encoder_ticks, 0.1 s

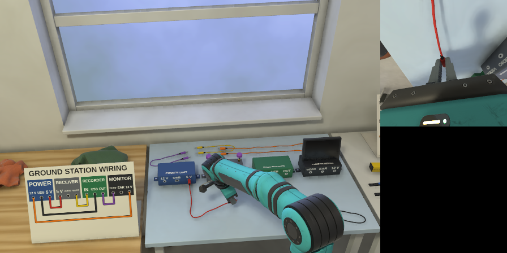R joints -50 2 117 -22 64 104, 485 383 56, 24 -24 -94, 69 72 0, 11. Camera -576 39 1253, 72 36 -59, 42 -91 -3
1482,2072,3375,1795,2780,3228,11

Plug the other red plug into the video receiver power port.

1484,2070,3364,1789,2712,3015,0
